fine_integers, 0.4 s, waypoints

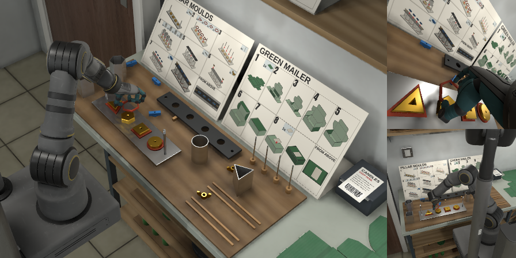R 454 235 60, 3 7 -100, 88 -48 -1, 31, tips 13 10 92, 13 69 91, 5 38 53. Base. Camera -308 -939 1349, 47 53 -71, 75 -66 1
45353,23529,6002,-26606,-15830,-899,3099,1268,975,9156,1279,6889,9125,544,3778,5321,0,0,0

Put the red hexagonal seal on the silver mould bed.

43132,22487,4623,-26972,-15057,-907,1594,1338,1416,9098,1380,6428,9058,546,3784,5318,1,1,0
